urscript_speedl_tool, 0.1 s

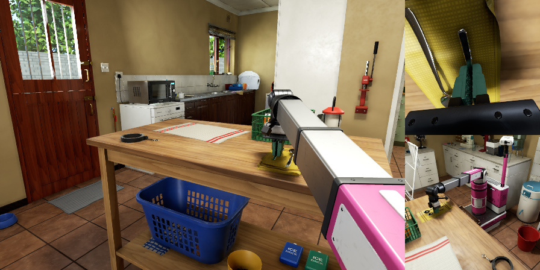R 266 264 839, 0 100 0, -87 0 49, 6. Camera 1186, 0 23 97, 100 1 0

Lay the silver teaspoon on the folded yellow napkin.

speedl(in_tool([-0.005, 0.004, 0.007, 0.01, 0.01, 0.03]), a=5)
rq_move(190)
